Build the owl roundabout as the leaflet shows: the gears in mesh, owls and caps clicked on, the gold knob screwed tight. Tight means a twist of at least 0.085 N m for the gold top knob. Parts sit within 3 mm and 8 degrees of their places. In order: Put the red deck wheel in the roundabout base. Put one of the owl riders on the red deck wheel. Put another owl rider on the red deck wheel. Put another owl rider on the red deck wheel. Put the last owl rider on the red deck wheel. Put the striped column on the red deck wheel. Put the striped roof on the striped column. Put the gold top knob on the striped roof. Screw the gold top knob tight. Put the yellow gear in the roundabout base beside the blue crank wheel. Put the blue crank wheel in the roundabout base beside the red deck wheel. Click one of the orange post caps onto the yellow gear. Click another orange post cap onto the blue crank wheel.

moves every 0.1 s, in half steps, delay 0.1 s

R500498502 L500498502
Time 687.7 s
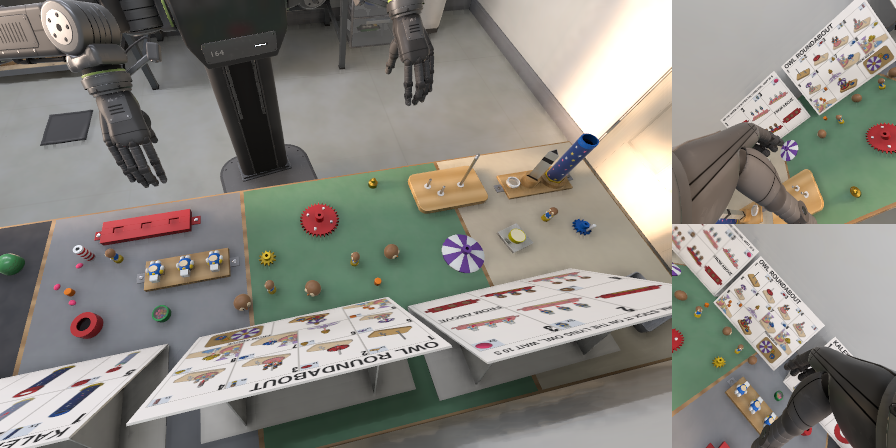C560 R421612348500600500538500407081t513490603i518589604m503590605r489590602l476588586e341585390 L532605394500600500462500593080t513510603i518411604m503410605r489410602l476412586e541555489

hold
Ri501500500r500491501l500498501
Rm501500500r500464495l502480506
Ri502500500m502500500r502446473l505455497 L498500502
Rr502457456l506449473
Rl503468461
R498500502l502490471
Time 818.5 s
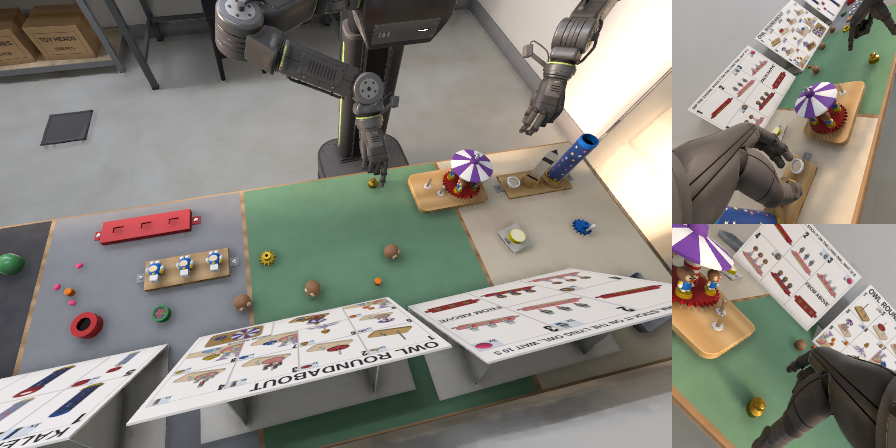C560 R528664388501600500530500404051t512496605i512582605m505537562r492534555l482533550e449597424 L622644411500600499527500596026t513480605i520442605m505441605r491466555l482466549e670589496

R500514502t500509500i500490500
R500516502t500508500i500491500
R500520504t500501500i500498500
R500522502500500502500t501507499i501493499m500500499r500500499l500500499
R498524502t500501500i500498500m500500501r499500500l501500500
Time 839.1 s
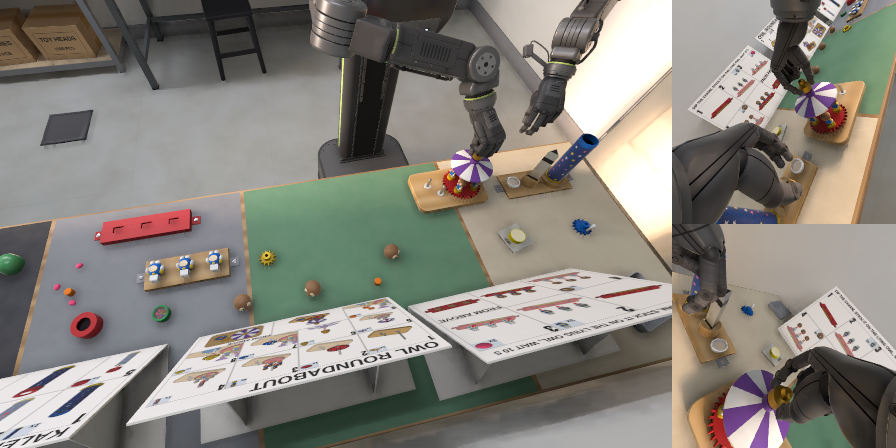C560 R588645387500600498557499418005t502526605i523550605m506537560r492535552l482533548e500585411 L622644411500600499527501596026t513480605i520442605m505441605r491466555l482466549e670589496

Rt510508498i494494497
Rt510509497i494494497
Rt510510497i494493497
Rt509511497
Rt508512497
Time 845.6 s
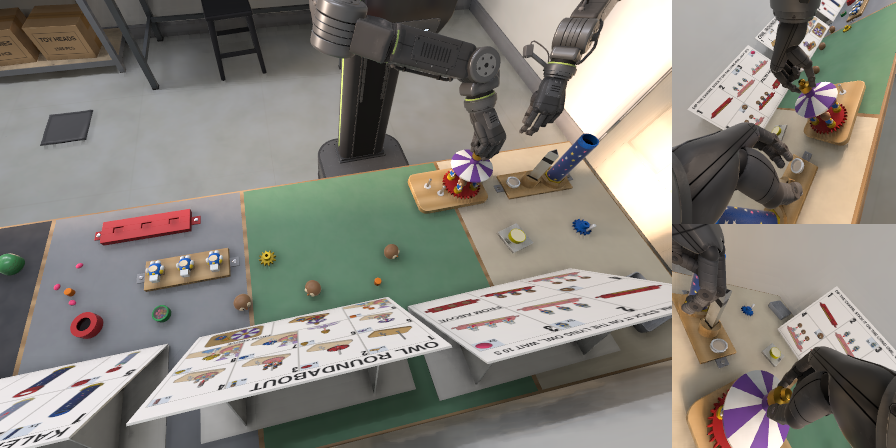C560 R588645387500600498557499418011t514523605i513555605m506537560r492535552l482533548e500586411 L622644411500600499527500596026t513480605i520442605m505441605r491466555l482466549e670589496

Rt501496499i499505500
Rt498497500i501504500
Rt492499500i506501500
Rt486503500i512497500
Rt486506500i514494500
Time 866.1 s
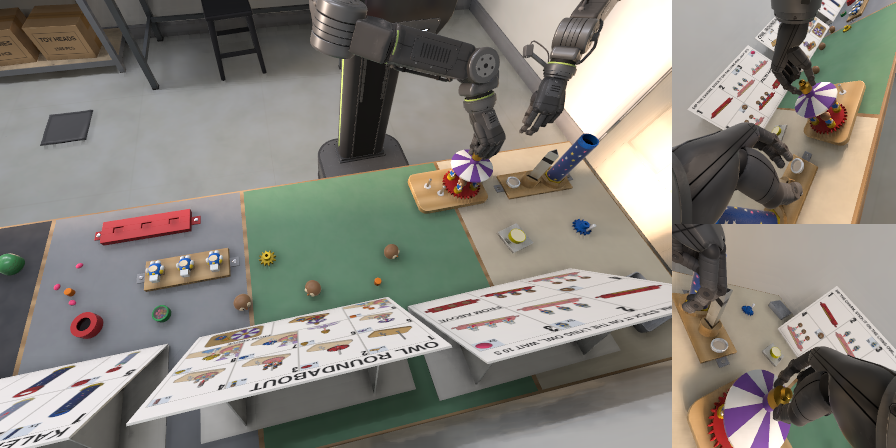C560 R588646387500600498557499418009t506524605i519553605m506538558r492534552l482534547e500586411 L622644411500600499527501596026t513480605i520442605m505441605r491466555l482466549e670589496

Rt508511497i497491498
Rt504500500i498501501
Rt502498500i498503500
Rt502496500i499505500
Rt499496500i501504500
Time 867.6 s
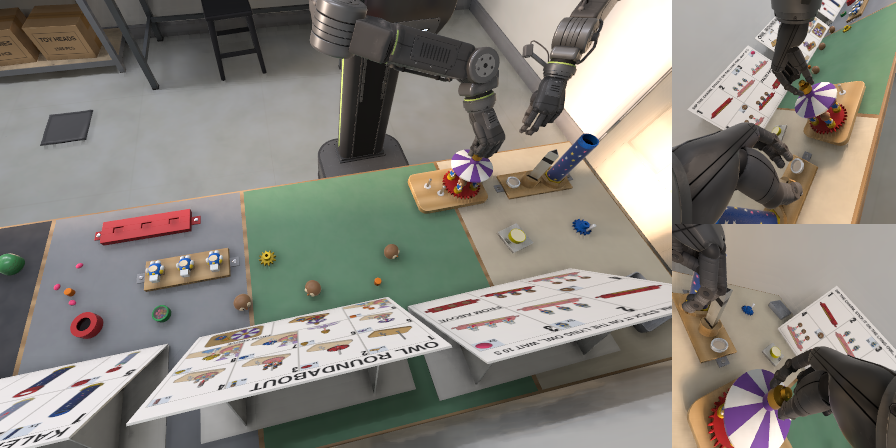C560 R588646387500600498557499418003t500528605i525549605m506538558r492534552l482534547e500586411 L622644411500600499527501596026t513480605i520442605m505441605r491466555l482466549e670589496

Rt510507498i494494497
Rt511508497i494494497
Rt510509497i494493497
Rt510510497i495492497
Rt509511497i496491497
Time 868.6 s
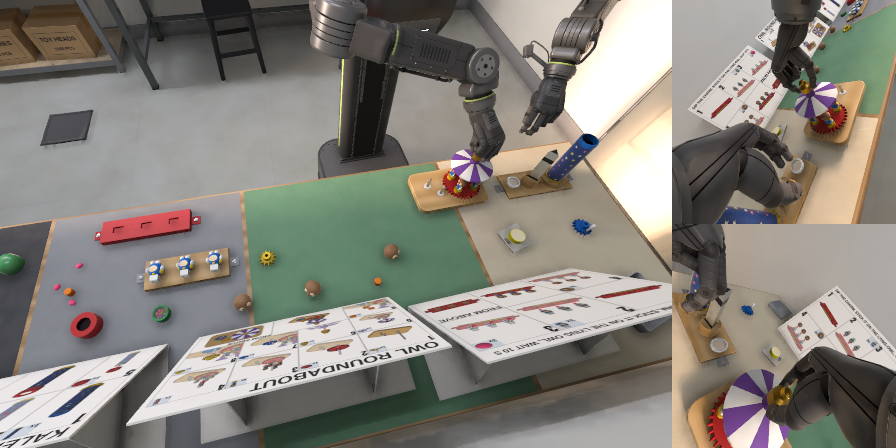C560 R588646387500600498557499418014t513521604i512557605m506538558r492534552l482534547e500586411 L622644411500600499527501596026t513480605i520442605m505441605r491466555l482466549e670589496

Rt489501500i510499500
Rt485506500i514495500
R498500502t488507500i512493500
Rt496509500i505492500
Rt504510500i497490499
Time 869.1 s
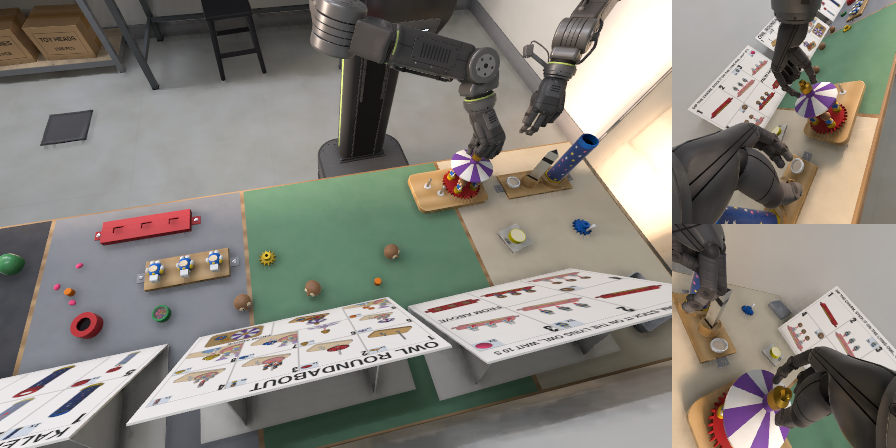C560 R588646387500600498557499418011t499523605i526556606m506538558r492534552l482534547e500586411 L622644411500600499527501596026t513480605i520442605m505441605r491466555l482466549e670589496

Rt508511499i493489497
Rt510508500
Ri495494498
Rt510506499
Ri495495497
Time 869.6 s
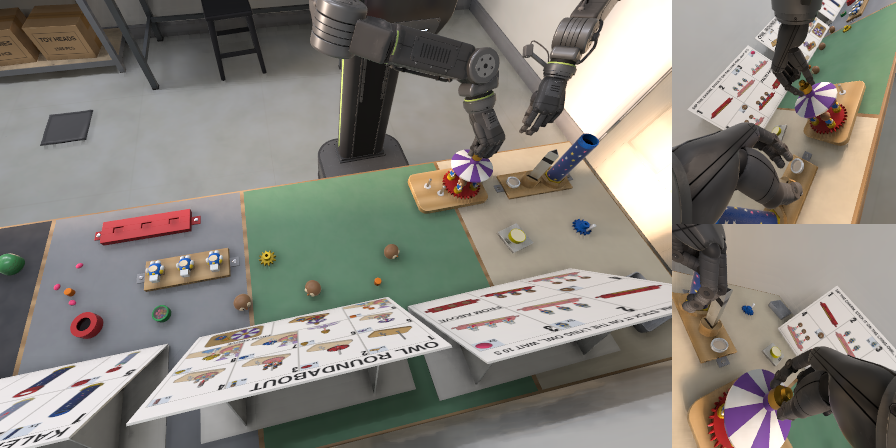C560 R588646387500600498557499418004t501527605i524550605m506538558r492534552l482534547e500586411 L622644411500600499527501596026t513480605i520442605m505441605r491466555l482466549e670589496

Rt511507498i495494497
Rt511508497i494494497
Rt511509497i494493497
Rt510510497i495492497
hold
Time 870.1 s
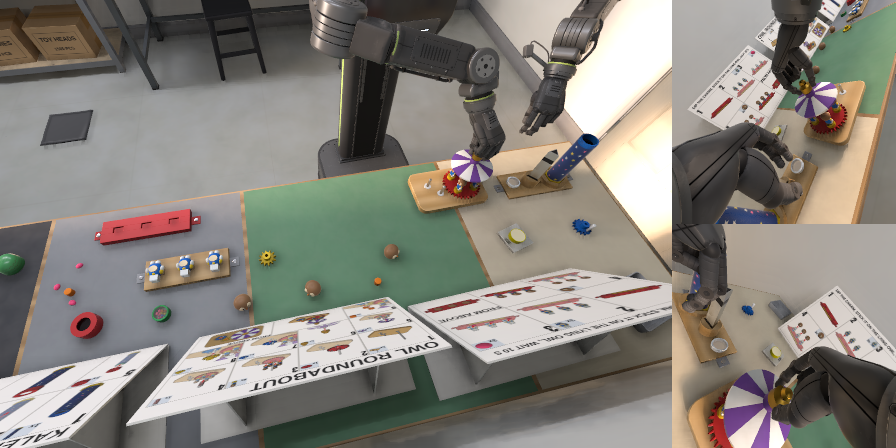C560 R588646387500600499557499418010t509523605i516555605m506538558r492534552l482534547e500586411 L622644411500600499527500596026t513480605i520442605m505441605r491466555l482466549e670589496

Rt504500500i498501500
Rt502497500i498503500
Rt501496500i499505500
Rt498497500i502503500
Rt492499500i508501500
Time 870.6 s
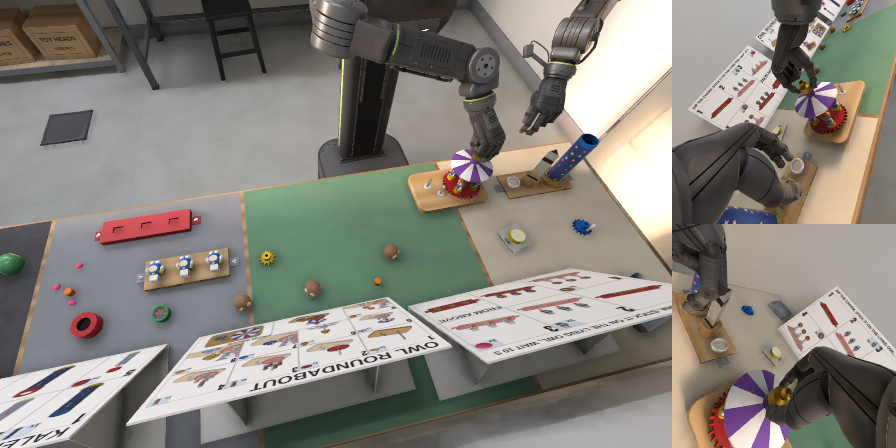C560 R588646387500600498557499418016t513520605i512559605m506538558r492534552l482534547e500586411 L622644411500600499527501596026t513480605i520442605m505441605r491466555l482466549e670589496

Rt486504500i513496500
Rt486507499i513493500
Rt492508499i507492499
Rt501509500i500491499
Rt507511500i495490498
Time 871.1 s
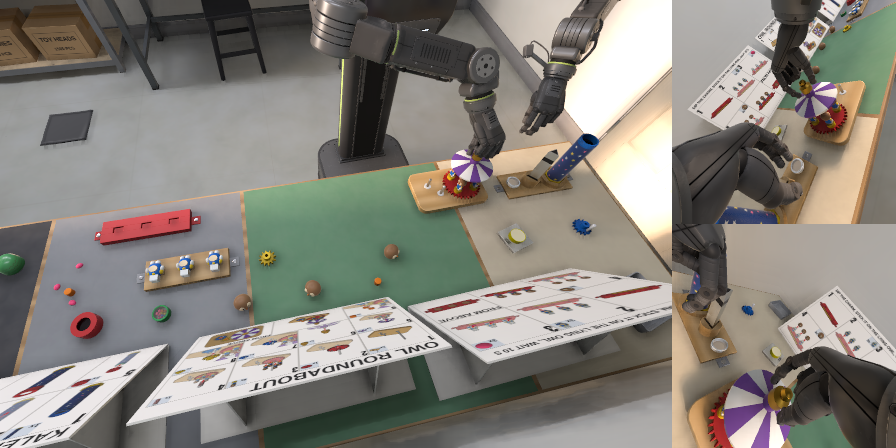C560 R588646387500600498557499418008t498525605i527554605m506538558r492534552l482534547e500586411 L622644411500600499527501596026t513480605i520442605m505441605r491466555l482466549e670589496

Rt509511499i494490498
Rt509507500i495494499
Rt509506499i495495498
Rt510506499
Rt510507498i495495497
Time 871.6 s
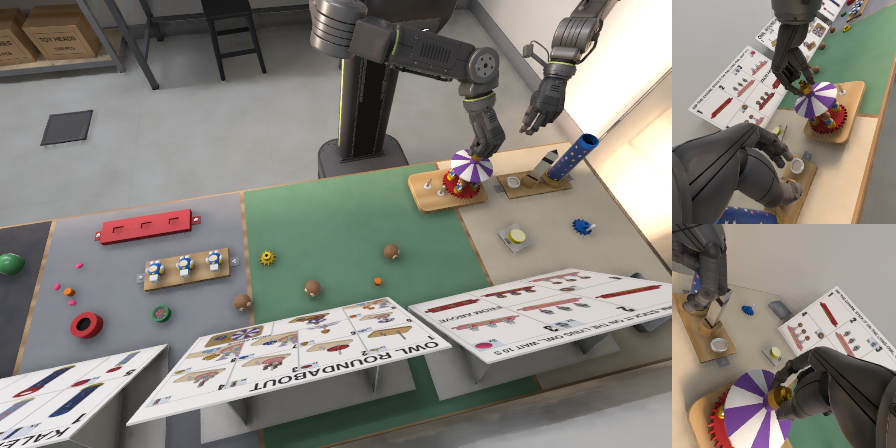C560 R588646387500600498557499418004t501527605i523550606m506538558r492534552l482534547e500586411 L622644411500600499527501596026t513480605i520442605m505441605r491466555l482466549e670589496

Rt511508498i495494497
Rt511509497i494494497
Rt510510497i495493497
Rt509511497i496492498
hold
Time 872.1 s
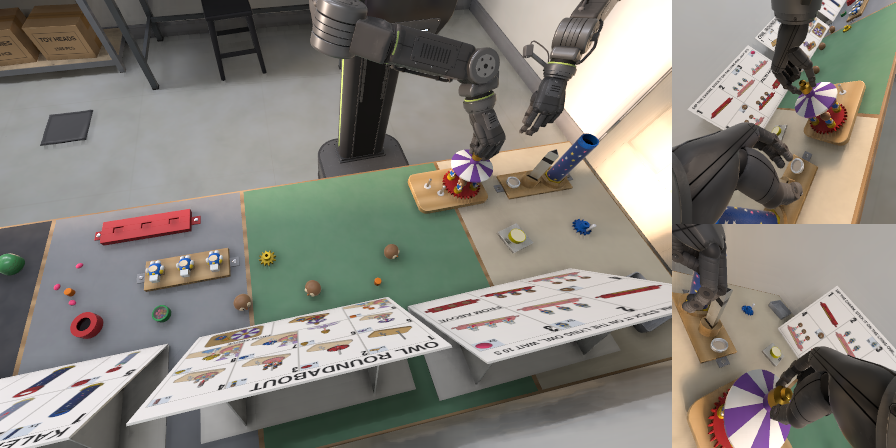C560 R588646387500600498557499418010t509524605i516554605m506538558r492534552l482534547e500586411 L622644411500600499527500596026t513480605i520442605m505441605r491466555l482466549e670589496

Rt503498500i498503500
Rt501495500i498505500
Rt500495500i500505500
Rt494498500i505502500
Rt488502500i512498500
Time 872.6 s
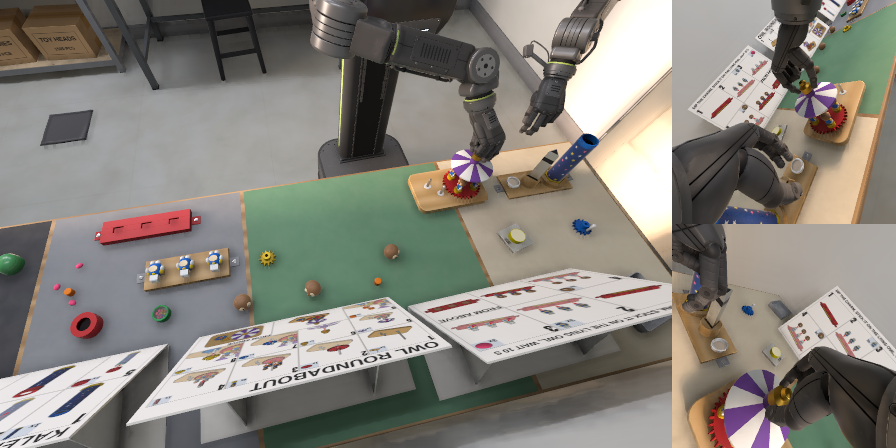C560 R588646387500600498557499418017t513519605i512560606m506538558r492534552l482534547e500586411 L622644411500600499527501596026t513480605i520442605m505441605r491466555l482466549e670589496

Rt485506500i514494500
Rt489508499i510493499
Rt497509499i503492499
Rt505511499i496490498
Rt509511500i494489498
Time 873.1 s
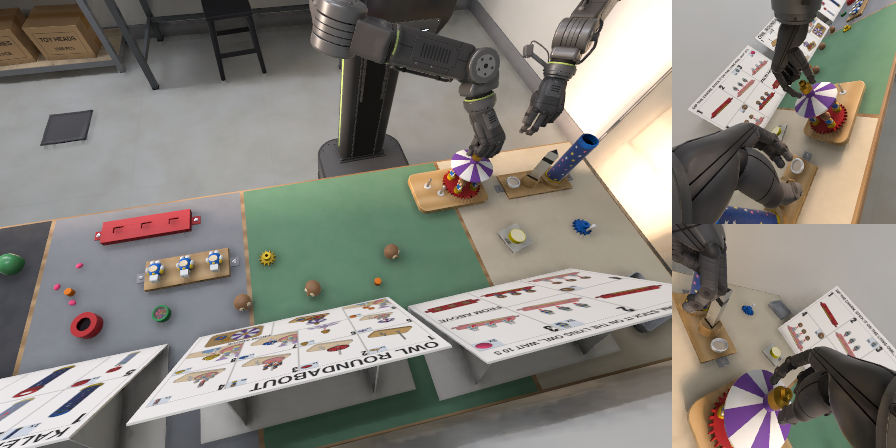C560 R588646387500600499557499418005t498527605i527551605m506538558r492534552l482534547e500586411 L622644411500600499527501596026t513480605i520442605m505441605r491466555l482466549e670589496

Rt510507500i495493498
hold
Rt510506499i495495498
Rt510507498i495495497
Rt510508498i494495497
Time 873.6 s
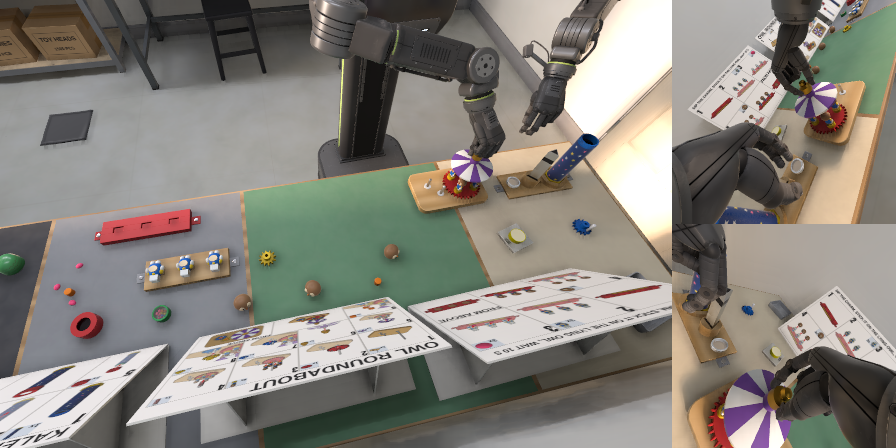C560 R588646387500600498557499418005t502527605i523550605m506538558r492534552l482534547e500586411 L622644411500600499527501596026t513480605i520442605m505441605r491466555l482466549e670589496

Rt511509497i494494497
Rt510510497i494493497
Rt509511497i495492498
Rt508511497
Rt503500499i498501500
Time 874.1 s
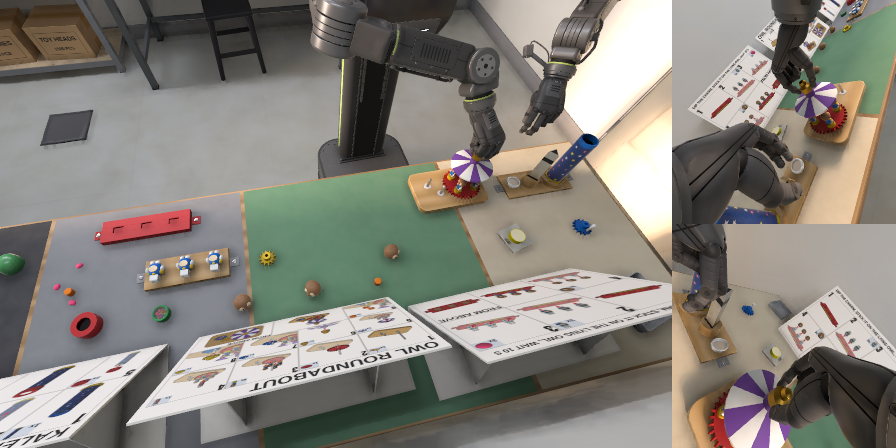C560 R588646387500600499557499418011t511523605i513555605m506538558r492534552l482534547e500586411 L622644411500600499527501596026t513480605i520442605m505441605r491466555l482466549e670589496

Rt502497500i499504500
Rt500496500i499505500
Rt497497500i503503500
Rt490500500i509500500
Rt486504500i514495500
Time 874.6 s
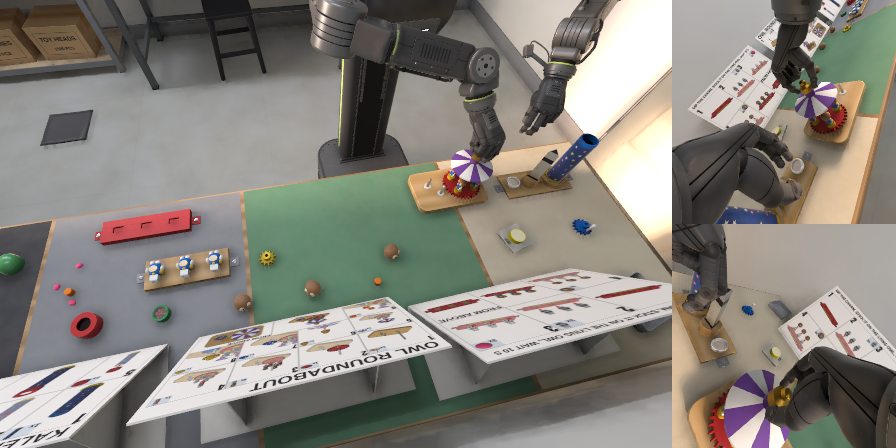C560 R588646387500600498557499418017t513520605i513560606m506538558r492534552l482534547e500586411 L622644411500600499527501596026t513480605i520442605m505441605r491466555l482466549e670589496

Rt487507500i513493500
Rt494508499i506492499
Rt502510499i498491498
Rt508511499i494490497
Rt510508500
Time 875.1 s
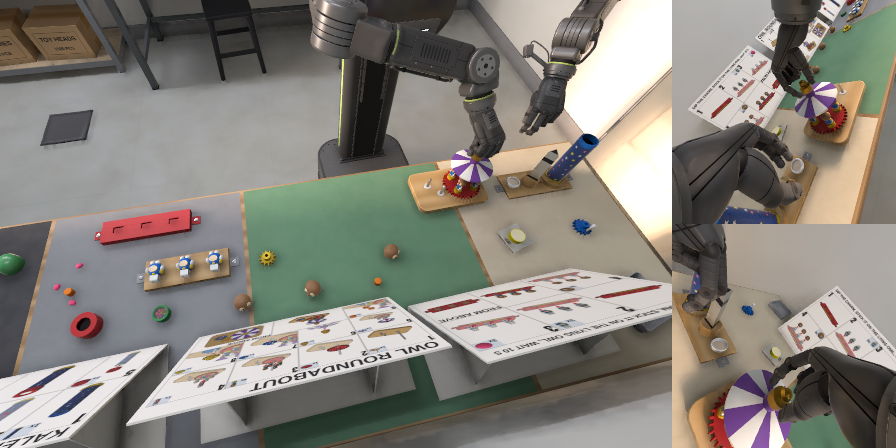C560 R588646387500600499557499418003t499528605i526549605m506538558r492534552l482534547e500586411 L622644411500600499527501596026t513480605i520442605m505441605r491466555l482466549e670589496

Ri496494499
Rt509506499i496494498
Rt509507499i494494498
Rt510507498i494494497
Rt511508498i494494498
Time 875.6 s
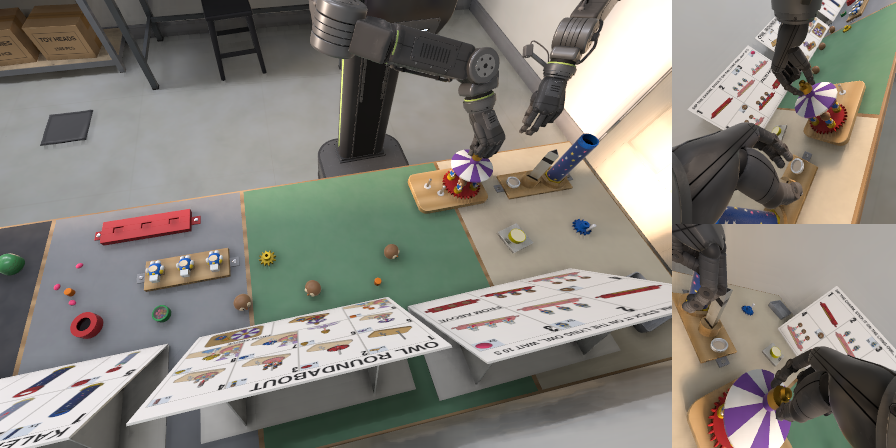C560 R588646387500600498557499418005t502527605i523551605m506538558r492534552l482534547e500586411 L622644411500600499527501596026t513480605i520442605m505441605r491466555l482466549e670589496

Rt511509497i494493497
Rt511510497i495492497
hold
Rt505500500i498501500
Rt503498500i499503500
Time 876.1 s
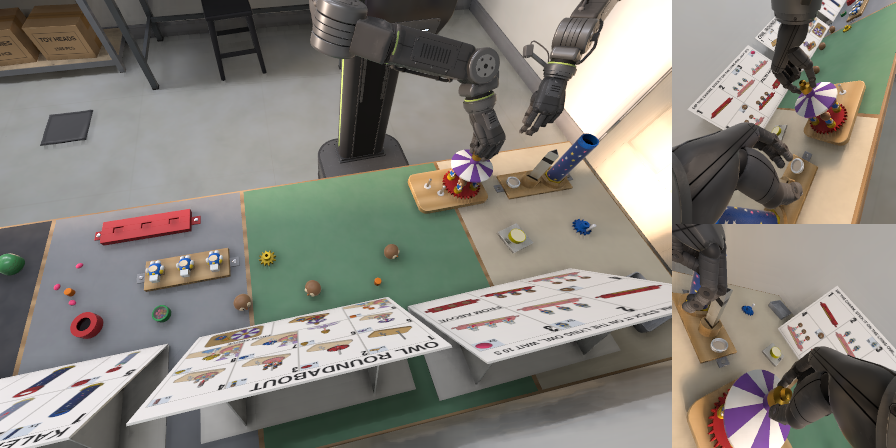C560 R588646387500600498557499418011t511523605i513555605m506538558r492534552l482534547e500586411 L622644411500600499527500596026t513480605i520442605m505441605r491466555l482466549e670589496

Rt502496500i499505500
Rt499497500i500503500
Rt493498500i506501500
Rt487503500i512497500
Rt485507500i514494500
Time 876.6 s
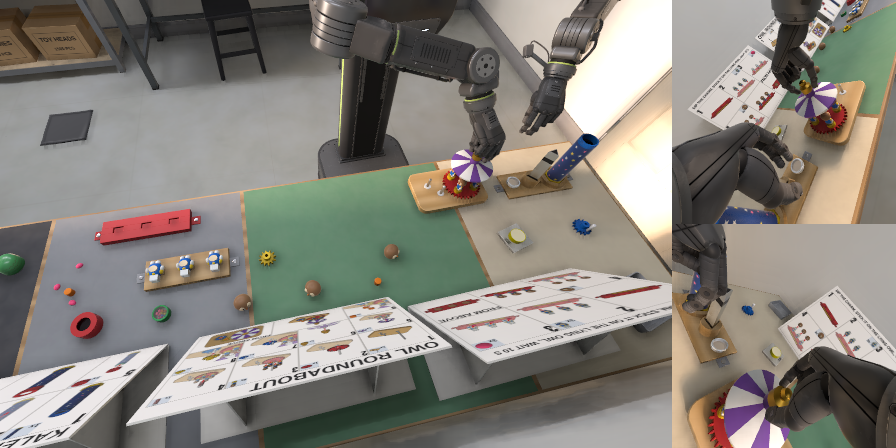C560 R588646387500600498557499418017t511519605i514560606m506538558r492534552l482534547e500586411 L622644411500600499527501596026t513480605i520442605m505441605r491466555l482466549e670589496

Rt490508499i509493499
Rt499509499i502492499
Rt506511499i495490498
Rt509511499i493489497
Rt509507500i495494498
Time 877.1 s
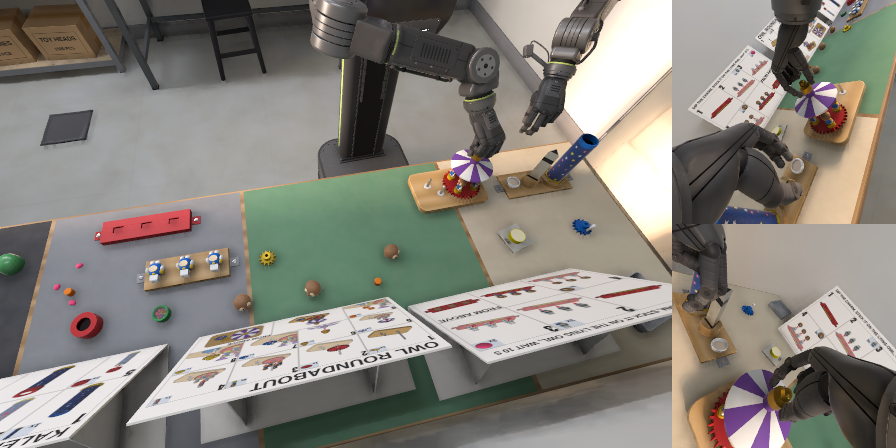C560 R588646387500600499557499418002t499529605i525549605m506538558r492534552l482534547e500586411 L622644411500600499527501596026t513480605i520442605m505441605r491466555l482466549e670589496

Rt510506500
R498500500t510506499i496495498
Rt511507499i495495498
Rt511507498i494495498
Rt511508497i494494497
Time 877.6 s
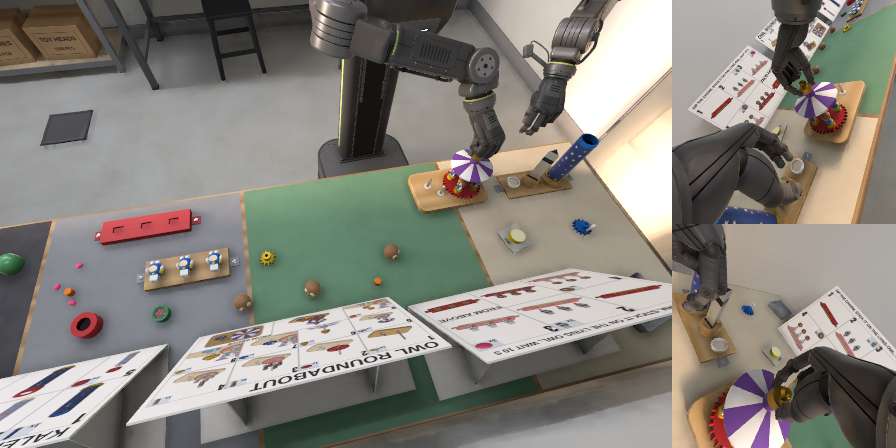C560 R588646387500600498557499418006t503526605i522551605m506538558r492534552l482534547e500586411 L622644411500600499527501596026t513480605i520442605m505441605r491466555l482466549e670589496

Rt510510497i494493497
Rt509511497
Rt508511497i498491498
Rt503499499i498502500
Rt502496499i499505500
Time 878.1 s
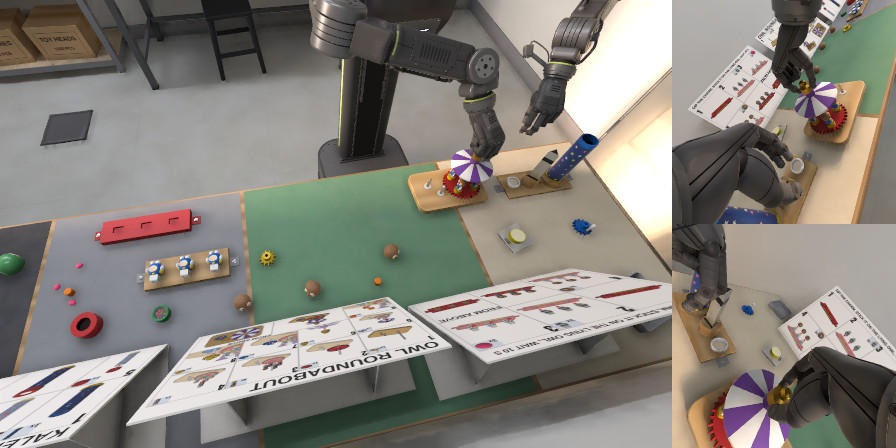C560 R588646387500600498557499418011t512523605i513555605m506538558r492534552l482534547e500586411 L622644411500600499527501596026t513480605i520442605m505441605r491466555l482466549e670589496

Rt500496500
Rt495497500i504503500
Rt489501500i510499500
Rt485505500i514495500
Rt487507500i512493500
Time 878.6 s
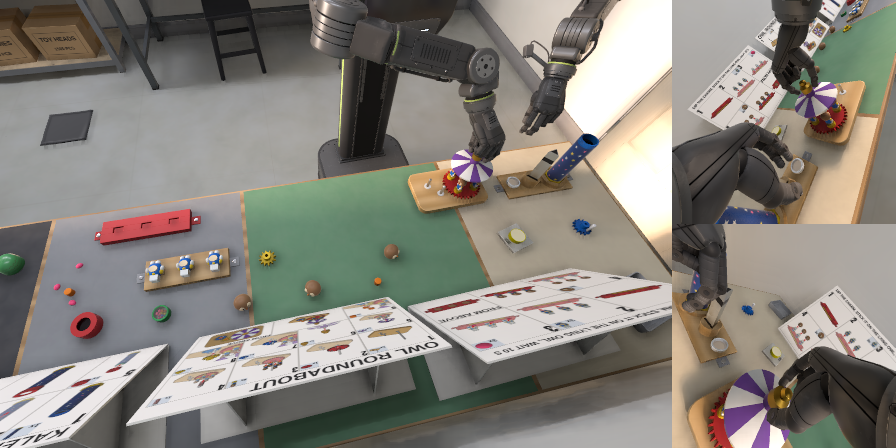C560 R588646387500600498557499418016t506520605i519559605m506538558r492534552l482534547e500586411 L622644411500600499527501596026t513480605i520442605m505441605r491466555l482466549e670589496

Rt496509500i505492500
Rt504510500i497491499
Rt509512499i493489497
Rt510507500
Ri496494498
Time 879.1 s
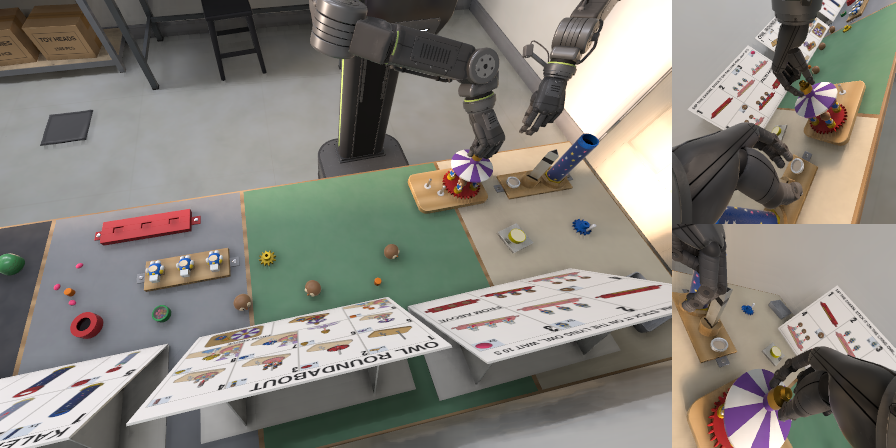C560 R588646387500600499557499418003t499529605i525550605m506538558r492534552l482534547e500586411 L622644411500600499527501596026t513480605i520442605m505441605r491466555l482466549e670589496

Rt510506500i496494498
Rt510507498i495494497
Rt510508498i494494497
Rt511508497i494494497
Rt511509497i494493497
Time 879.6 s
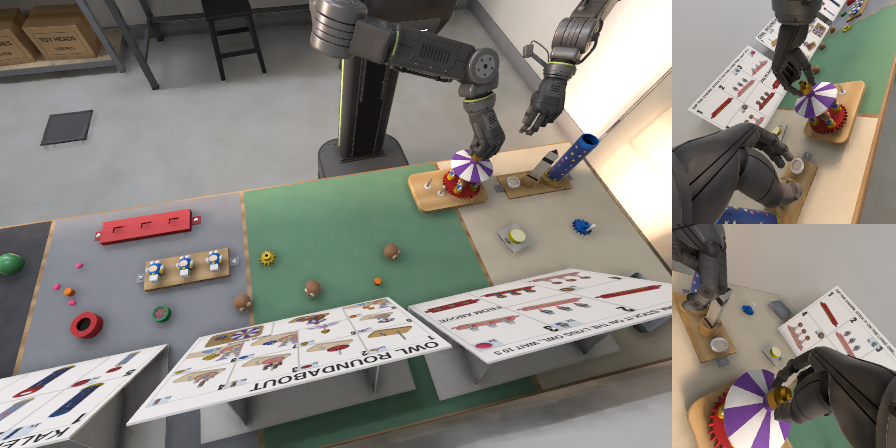C560 R588646387500600499557499418007t504525605i521552605m506538558r492534552l482534547e500586411 L622644411500600499527501596026t513480605i520442605m505441605r491466555l482466549e670589496

Ri495492497
Rt508511497
Rt503501499i497501500
Rt502498499i498504500
Rt501496500i499505500
